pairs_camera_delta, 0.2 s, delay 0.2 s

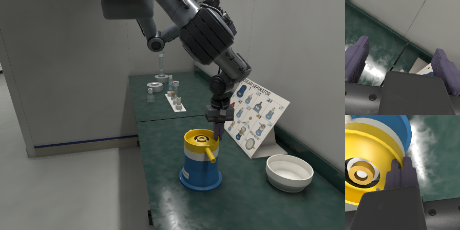R 173 81 922, 2 91 41, 99 -6 9, 5. L 318 -478 1398, 56 53 64, 58 31 -75, 94. Base. Camera 642, -2 -91 -41

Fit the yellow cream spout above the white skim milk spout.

R: position x=+0 y=+0 z=+0 rotation rx=-0.1 ry=+0.0 rz=+0.0 grip=+15 | base forward=+0 left=+0 turn_left=+0.0
